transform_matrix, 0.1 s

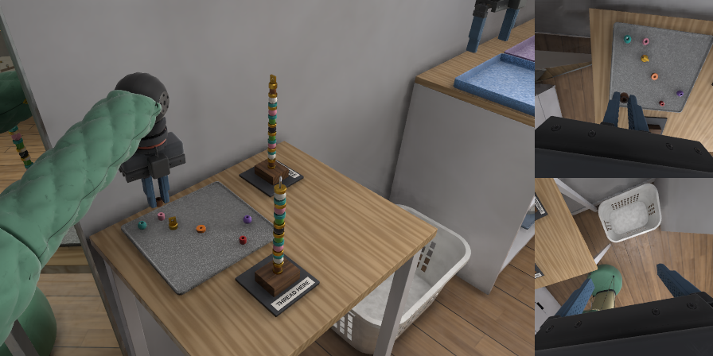R 594 -440 363, 0 0 -100, 0 -100 0, 110. L 772 283 155, 0 0 -100, -5 -100 0, 15. Base. Camera 106 528 712, 64 -49 -60, -60 -80 1
right matrix: 1.000 -0.001 -0.002 0.594 -0.001 -1.000 0.002 -0.440 -0.002 -0.002 -1.000 0.363; gripper: 0.110
left matrix: 0.999 -0.051 0.002 0.772 -0.051 -0.999 -0.001 0.283 0.002 0.000 -1.000 0.155; gripper: 0.015
base: 0.000 0.000 0.000

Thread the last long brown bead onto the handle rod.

right matrix: 1.000 -0.001 -0.001 0.594 -0.001 -1.000 0.003 -0.440 -0.001 -0.003 -1.000 0.363
left matrix: 0.997 -0.077 0.001 0.749 -0.077 -0.997 0.000 0.266 0.001 0.000 -1.000 0.191; gripper: 0.012
